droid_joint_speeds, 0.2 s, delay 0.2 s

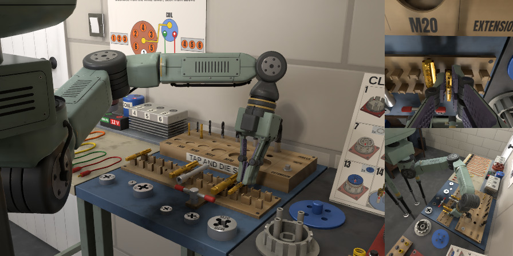R joints -35 104 88 91 60 102 -59, 679 -108 46, -33 0 -94, 1 -100 0, 9. Torso joints 618. Base. Camera -40 -521 416, 75 59 -30, 62 -78 1

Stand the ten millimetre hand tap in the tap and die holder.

[-0.36, 0.27, -0.32, 0.41, 0.26, -0.25, -0.07, 1.00, 0.000, 0.000, 0.000, 0.00]
